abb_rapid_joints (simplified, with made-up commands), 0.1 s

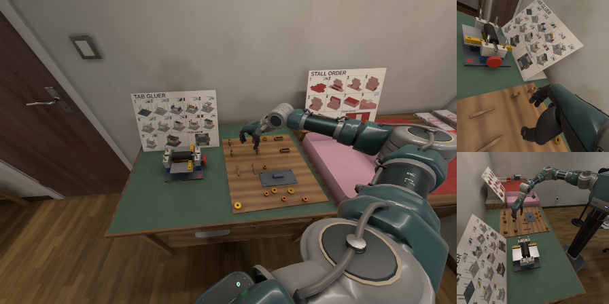R joints 62 84 -73 102 82 -42 4, 517 -387 123, 0 0 -100, 97 25 1, 51, tips 15 13 124, 24 80 126, 6 80 125, -10 40 66, -21 40 59. Torso joints 699. Base. Head -30 47. Camera 121 -46 620, 59 -34 -73, -50 -86 0
MoveAbsJ [62.1,84.0,-73.4,101.6,82.2,-42.4,4.3], v10, fine, tool0;
g_MoveTo 51.3;
Set_thumb [15.3,13.5,124.4];
Set_index [23.7,79.7,125.6];
Set_middle [5.9,79.9,125.2];
Set_ring [-10.2,40.5,66.0];
Set_little [-21.3,39.6,59.2];
Set_torso [699.5];
Set_base [0.0,0.0,0.0];
Set_head [-30.2,47.0];

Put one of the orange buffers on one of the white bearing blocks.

MoveAbsJ [58.0,90.6,-74.8,101.3,97.1,-37.1,-16.1], v400, fine, tool0;
Set_thumb [15.4,13.6,124.4];
Set_middle [5.9,79.8,125.2];
Set_ring [-10.3,40.5,66.2];
Set_little [-21.1,39.8,58.6];
